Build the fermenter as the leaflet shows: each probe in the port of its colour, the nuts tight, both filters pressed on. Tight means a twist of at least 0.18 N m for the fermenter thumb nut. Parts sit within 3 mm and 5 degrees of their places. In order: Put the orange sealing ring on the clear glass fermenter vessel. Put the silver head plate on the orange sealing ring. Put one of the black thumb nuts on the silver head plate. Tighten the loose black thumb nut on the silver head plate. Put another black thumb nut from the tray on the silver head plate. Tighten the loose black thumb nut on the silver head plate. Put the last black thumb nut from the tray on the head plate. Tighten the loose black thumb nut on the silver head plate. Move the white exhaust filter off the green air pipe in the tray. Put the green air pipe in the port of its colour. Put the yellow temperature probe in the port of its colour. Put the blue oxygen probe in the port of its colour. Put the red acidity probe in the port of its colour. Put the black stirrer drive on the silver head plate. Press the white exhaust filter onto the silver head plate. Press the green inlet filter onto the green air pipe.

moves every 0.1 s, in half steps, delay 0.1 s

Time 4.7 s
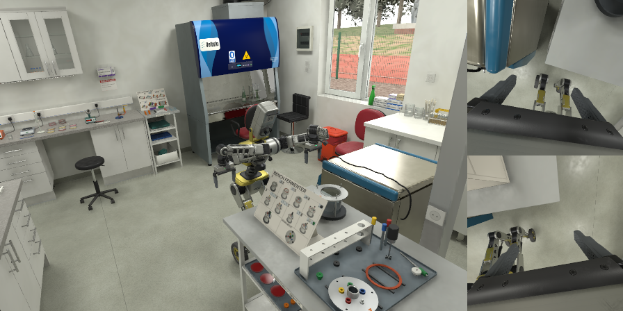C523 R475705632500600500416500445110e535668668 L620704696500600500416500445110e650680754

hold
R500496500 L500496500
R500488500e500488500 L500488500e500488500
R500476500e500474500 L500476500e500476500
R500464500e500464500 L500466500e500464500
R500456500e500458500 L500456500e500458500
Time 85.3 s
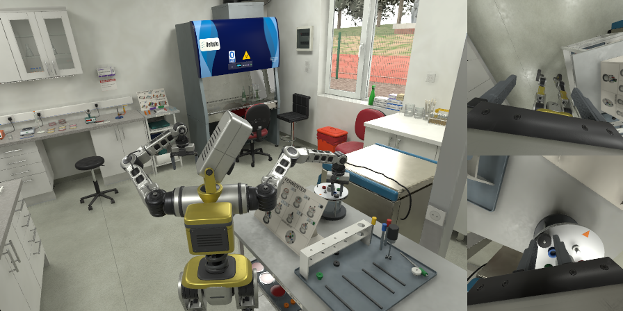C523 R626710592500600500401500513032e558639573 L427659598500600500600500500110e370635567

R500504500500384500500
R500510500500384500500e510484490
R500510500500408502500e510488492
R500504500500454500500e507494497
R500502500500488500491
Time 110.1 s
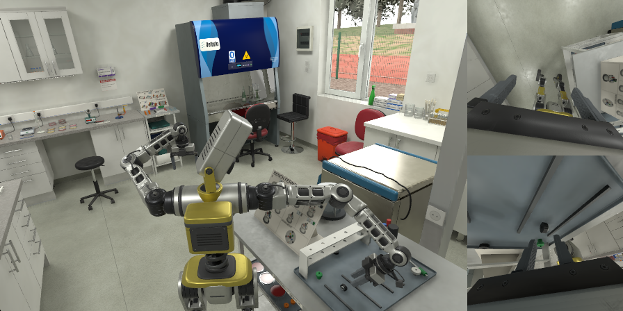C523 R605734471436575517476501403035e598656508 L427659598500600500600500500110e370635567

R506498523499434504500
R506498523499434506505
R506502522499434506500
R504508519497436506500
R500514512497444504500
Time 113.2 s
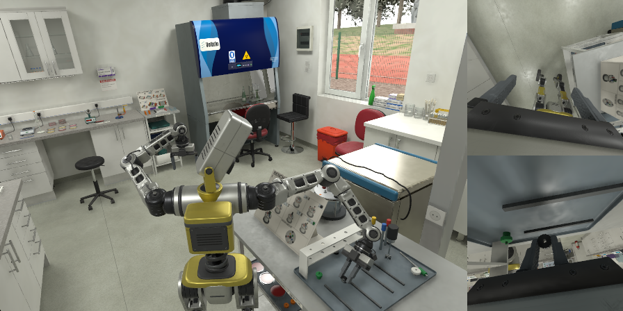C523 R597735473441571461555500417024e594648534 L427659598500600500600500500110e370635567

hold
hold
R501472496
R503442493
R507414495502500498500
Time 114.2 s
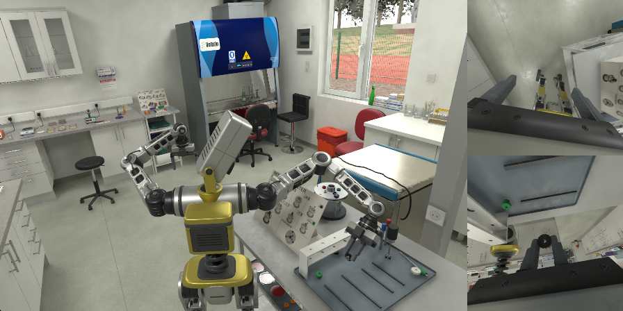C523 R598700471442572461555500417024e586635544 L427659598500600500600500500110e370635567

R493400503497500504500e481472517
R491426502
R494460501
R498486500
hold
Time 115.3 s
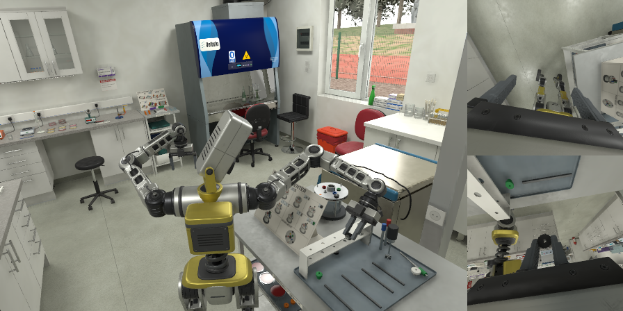C523 R598683478443570458560500420024e579630555 L422659596500600500600500505110e365635560

B500500561
L498500499 B500500557
B500500545
B500500528
R501502498 L504500502
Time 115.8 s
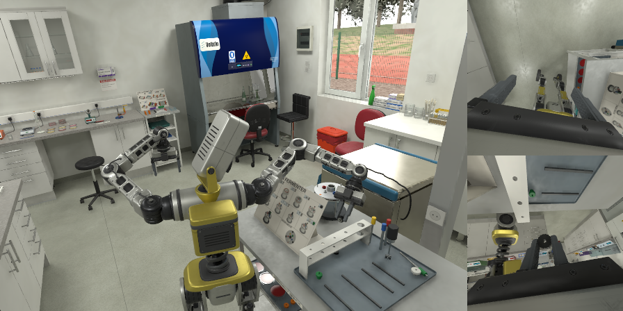C523 R599683504452570447574500433024e566630574 L403659585500600500597500524110e355635540

R502502496
hold
hold
hold
hold
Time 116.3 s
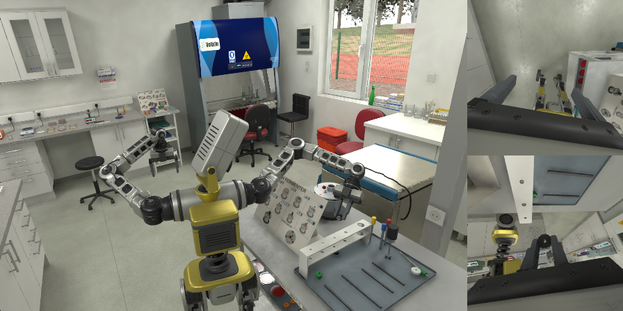C523 R599683505452570447574500433024e567630574 L403659585500600500597500525110e355635540

hold
R511504527504494497500
R524508562510486494500
R532512595521478488500
R535514614530474483500
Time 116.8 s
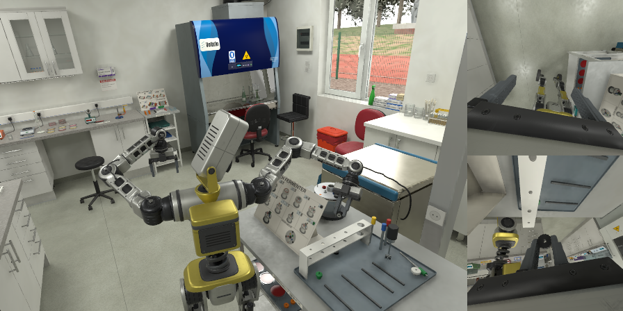C523 R603685516461576449580501441024e562628577 L403659585500600500597500525110e355635540

R529514626539472483500e448454511
R522514632543470485500e450448503
R515512636547470485500e454448498
R512510638551470486500e460450492
R508510637554470488500e471452482
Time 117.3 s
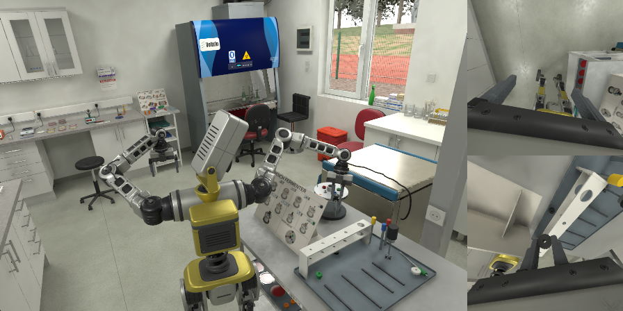C523 R609688551484596476594507466024e549616578 L403659585500600500597500525110e355635540

R508510637555470491500e483456474
R504510641557470492500e494460471
R500512644557470492500e504466469
R498510645559470493500
R500510644561470493500
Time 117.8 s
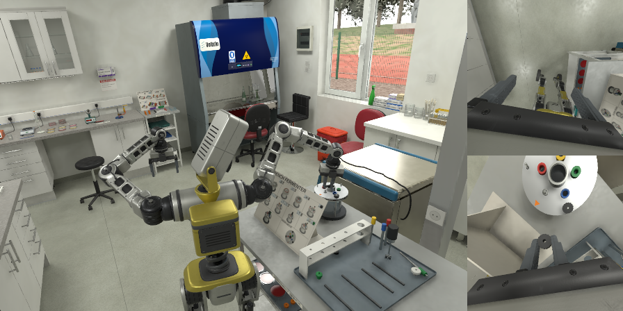C523 R609691589492597523600509498024e549607571 L403659585500600500597500525110e355635540

R502516640562468496500
R503526634561468498500
R499542619556468502500
R496556598547470504500e591570472
R498558556530482503500
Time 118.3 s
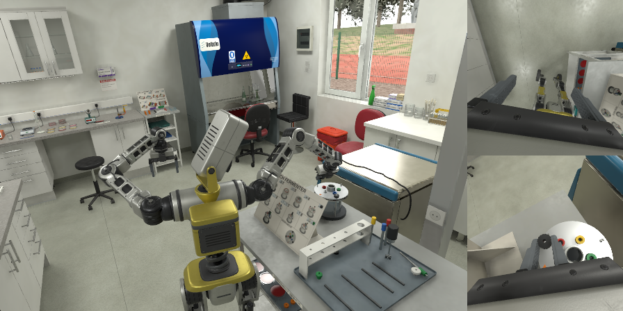C523 R609699622479574564595502530024e567616563 L403659585500600500597500525110e355635540

R500552520
R499534502
R501516498500500500500
R501504498
hold
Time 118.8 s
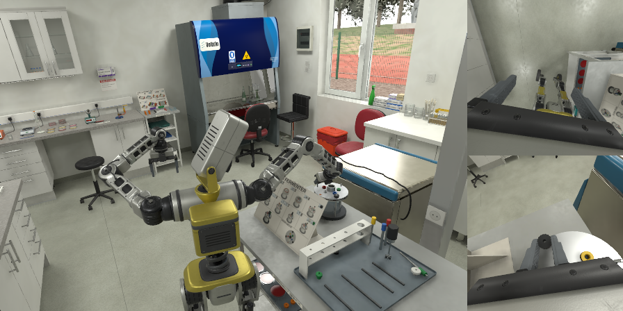C523 R609706625477571567595500532024e572622562 L403659585500600500597500525110e355635540

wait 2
R500502496
R499502493502500501500
R499502493
R498504495
R499508497
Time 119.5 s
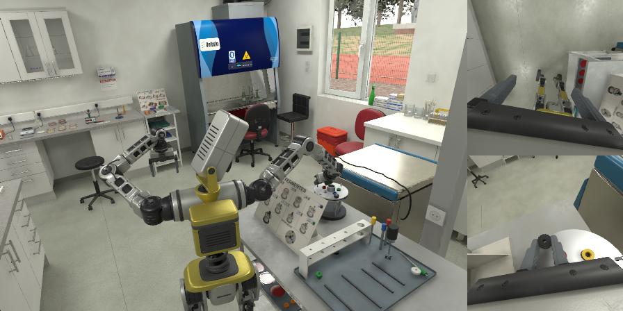C523 R609707624477570568595500532024e573622562 L403659585500600500597500525110e355635540

R500510500
R500510500
R501510498
hold
R499508497
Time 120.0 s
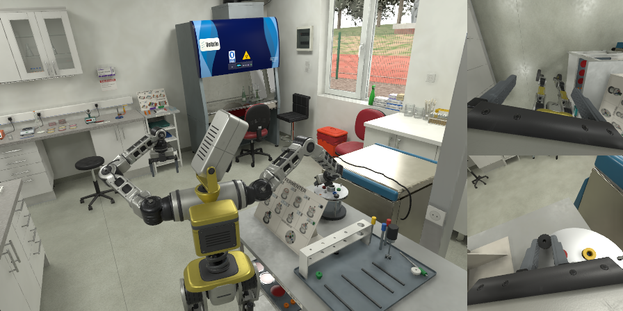C523 R609708624477569568595500532024e573623561 L403659585500600500597500525110e355635540

R499508497498500499500
hold
hold
R499504497
R499508497
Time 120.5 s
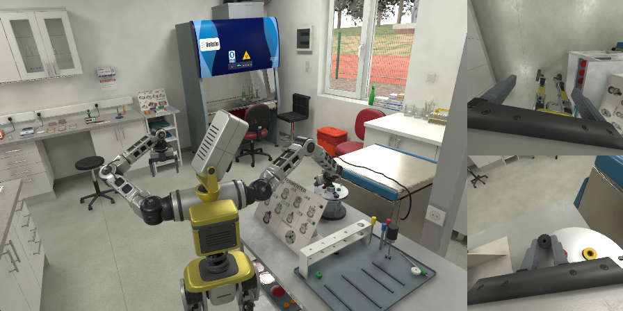C523 R609709624477570568595499532024e574623561 L403659585500600500597500525110e355635540

R499512497
R499512497
hold
hold
R500502496500498500515
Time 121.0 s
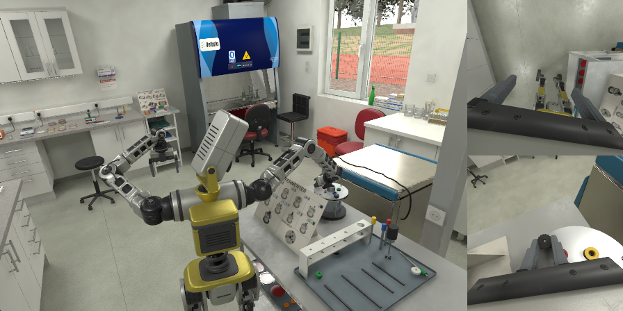C523 R609711624477570568595499532024e574624561 L403659585500600500597500525110e355635540

R500502496500498500509
hold
hold
R499500502496500498500
R499502502481500493500
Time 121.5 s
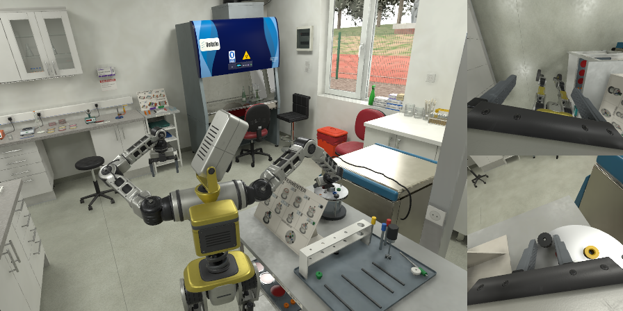C523 R609711623477570567594499533033e574624562 L403659585500600500597500525110e355635540

R499504502466500488500
R499502502452500484500
R499502502444500482500
R502500501441500479500
R503498499441500479500
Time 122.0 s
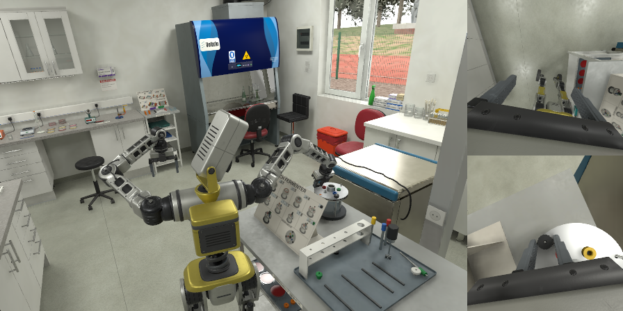C523 R609712624489594531594500533033e558626579 L403659585500600500597500525110e355635540

R501496498447502481500
R499498497456502486500
R499498497474500490500
hold
hold
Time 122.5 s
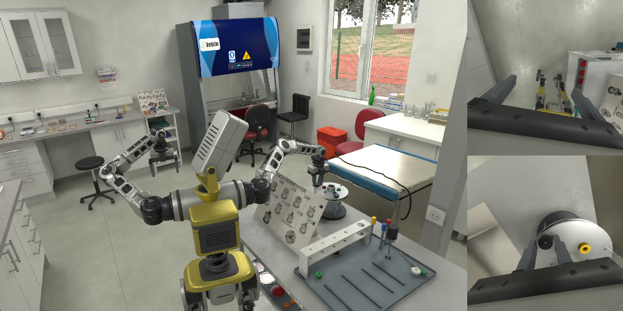C523 R609711623501600500594499533033e550635587 L403659585500600500597500525110e355635540

hold
R501498503501454503503
R503494504499408502500
R502494501500388500495e516482485
R500498500500386500500
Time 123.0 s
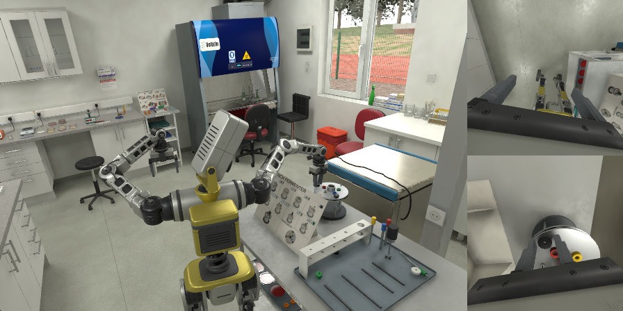C523 R609710623500600500565500576032e552633585 L403659585500600500597500525110e355635540

R500500500500384500500
R500500500500386500500
R498500499500386500500
R500500500500386500500
R500500500500386500500
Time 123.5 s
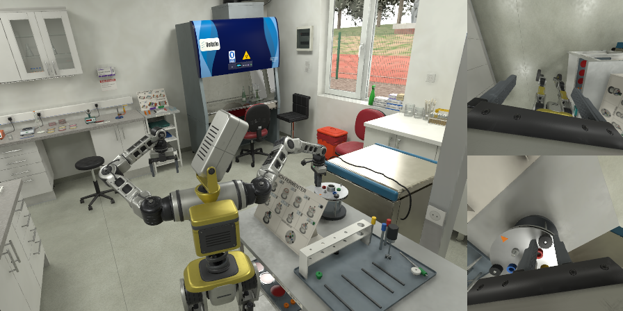C523 R609710623500600500466500594031e555630582 L403659585500600500597500525110e355635540

R500500500500386500500e504496497
R500500500500386500500e499500502
R500500500500386500500e499500502
R500500500500386500500e500500500
R499500497500386500500e501498498
